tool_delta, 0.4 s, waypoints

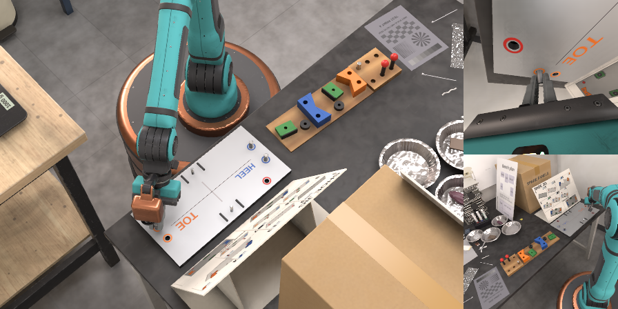R -248 1490 682, -9 83 -55, 99 0 -16, 10. Camera 1528, -3 86 51, 100 4 0

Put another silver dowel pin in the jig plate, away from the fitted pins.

R503500503500500500490
